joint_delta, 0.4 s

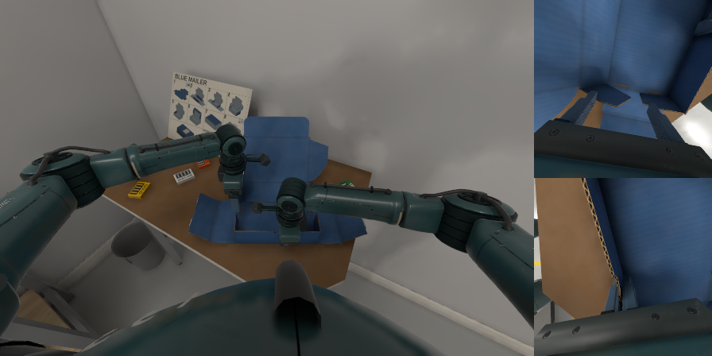R joints 64 18 -93 94 64 -81 -16, 396 -18 27, 1 0 -100, 100 9 1, 2. L joints 69 31 -83 88 71 -85 -29, 497 138 91, 3 1 -100, -100 -8 -3, 88. Torso joints 496. Base. Camera 108 8 575, 70 7 -71, 10 -99 0

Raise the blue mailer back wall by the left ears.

R498497500490498504501498 L476519489552497501534499 T499 B500500500
